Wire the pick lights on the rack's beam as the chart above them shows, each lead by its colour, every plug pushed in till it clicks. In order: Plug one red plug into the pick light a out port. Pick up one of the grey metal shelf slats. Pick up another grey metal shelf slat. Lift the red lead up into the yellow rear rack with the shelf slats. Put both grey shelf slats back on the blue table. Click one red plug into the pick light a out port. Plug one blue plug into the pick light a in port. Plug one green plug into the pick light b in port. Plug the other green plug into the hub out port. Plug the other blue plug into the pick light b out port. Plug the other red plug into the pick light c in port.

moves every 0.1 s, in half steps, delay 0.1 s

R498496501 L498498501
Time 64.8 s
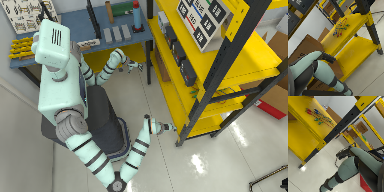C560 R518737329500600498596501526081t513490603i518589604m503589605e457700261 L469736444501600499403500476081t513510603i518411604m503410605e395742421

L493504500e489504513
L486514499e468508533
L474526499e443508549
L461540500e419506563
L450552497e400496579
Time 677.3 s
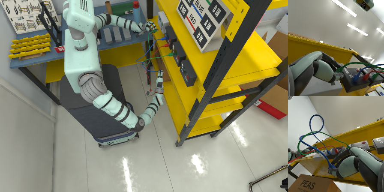C560 R514731436511506599510401505008t514528605i519550605m503549605e475720335 L505689497559499419501600500009t513472605i519451606m504450605e410697542

hold
hold
hold
hold
hold
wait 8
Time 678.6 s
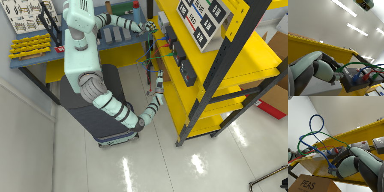C560 R514731436511506599510401505009t514528605i519550605m503549605e475720335 L505689497559499419501600500009t513472605i519451606m504450605e410697542

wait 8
Rt501519493m500493497
hold
hold
hold
hold
hold
hold
Lt503479491
hold
hold
hold
hold
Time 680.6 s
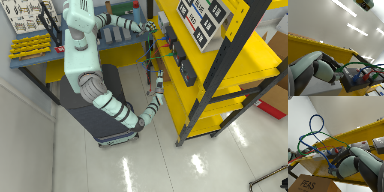C560 R514731436511506599510401505009t514528605i519550605m503549605e475720335 L505689497559499419501600500009t513471604i519451606m504450605e410697542

hold
hold
hold
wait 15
Rt500519493i498488496
hold
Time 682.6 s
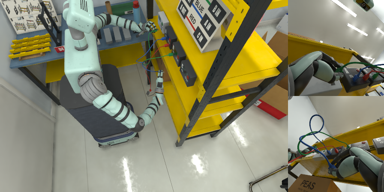C560 R514731436511506599510401505009t514528605i519550605m503549605e475720335 L505689497559499419501600500009t513471604i519451606m504450605e410697542

hold
hold
hold
hold
hold
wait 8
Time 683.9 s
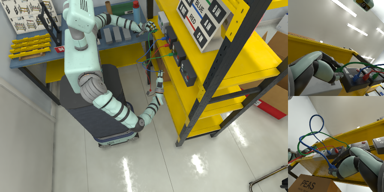C560 R514731436511506599510401505009t512528605i517550605m503549605e475720335 L505689497559499419501600500009t513471604i519451606m504450605e410697542

hold
hold
hold
Ri500488495m501494498
hold
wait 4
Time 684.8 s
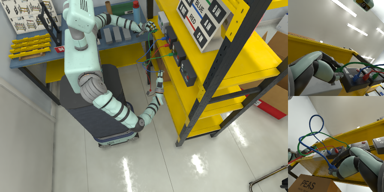C560 R514731436511506599510401505009t512528605i518549605m504550606e475720335 L505689497559499419501600500009t513471604i519451606m504450605e410697542

hold
hold
Rt503519493m500492497
hold
hold
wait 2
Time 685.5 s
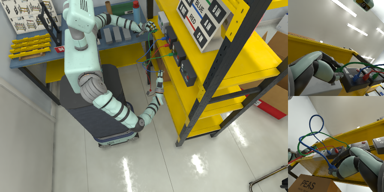C560 R514731436511506599510401505009t512528605i518549605m503550606e475720335 L505689497559499419501600500009t513471604i519451606m504450605e410697542

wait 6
Rt504520493
hold
hold
hold
hold
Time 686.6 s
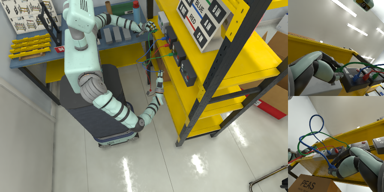C560 R514731436511506599510401505009t513528605i518549605m503549606e475720335 L505689497559499419501600500009t513471604i519451606m504450605e410697542

hold
Lt502480492i498514494
hold
hold
hold
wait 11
